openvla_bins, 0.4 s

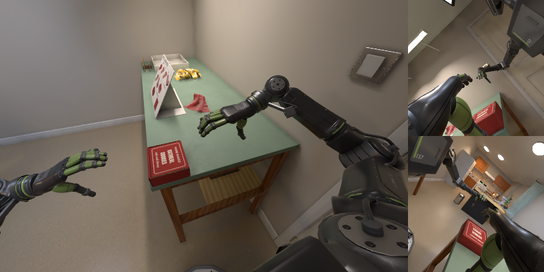R 64 9 493, -35 78 52, -88 -8 -47, 96, tips 15 -36 107, 21 129 107, 4 130 109, -13 130 105, -31 125 84. L -307 128 429, 79 24 56, -52 75 42, 96, tips 16 26 116, 21 -122 114, 4 -122 115, -13 -121 113, -29 -118 92. Base. Camera 1373, 0 -75 -66

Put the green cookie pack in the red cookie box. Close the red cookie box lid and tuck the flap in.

129 128 127 128 128 128 255 128 128 128 128 128 128 128 128 128 128 128 128 128 128 128 128 128 127 128 128 128 255 127 129 126 129 128 128 128 126 127 128 125 126 127 127 126 128 128 128
